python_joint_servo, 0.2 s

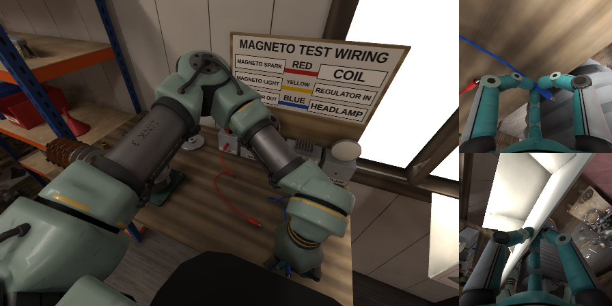R joints 157 64 -134 80 -128 148 -49, 389 -525 322, 0 0 -100, -100 2 0, 0, tips 0 -11 146, 4 2 146, -5 2 145. L joints 104 3 -109 126 -112 80 -8, 299 -30 25, 0 0 -100, -28 -96 0, 10, tips 0 14 132, 10 -6 130, -10 -8 132. Torso joints 305. Base. Head 23 42. Camera 103 29 507, 69 29 -67, 38 -92 0
right.servo_j([2.732, 1.117, -2.339, 1.393, -2.238, 2.575, -0.859])
right.gripper.move(0.000)
right.move_thumb(0.000, -0.011, 0.146)
right.move_index(0.004, 0.002, 0.146)
right.move_middle(-0.005, 0.002, 0.145)
left.servo_j([1.812, 0.060, -1.895, 2.202, -1.956, 1.402, -0.148])
left.gripper.move(0.010)
left.move_thumb(0.000, 0.014, 0.132)
left.move_index(0.010, -0.006, 0.130)
left.move_middle(-0.010, -0.008, 0.132)
torso.move(0.305)
base.move(0.000, 0.000, 0.000)
head.move(0.395, 0.728)

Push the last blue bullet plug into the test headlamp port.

right.servo_j([2.733, 1.117, -2.338, 1.393, -2.238, 2.575, -0.858])
right.gripper.move(0.034)
right.move_thumb(0.000, 0.015, 0.129)
right.move_index(-0.027, -0.016, 0.116)
right.move_middle(0.026, -0.015, 0.116)
left.servo_j([1.841, 0.076, -1.870, 2.196, -1.914, 1.413, -0.185])
left.gripper.move(0.000)
left.move_thumb(0.000, 0.011, 0.131)
left.move_index(0.009, -0.005, 0.130)
left.move_middle(-0.007, -0.004, 0.130)
head.move(0.393, 0.727)
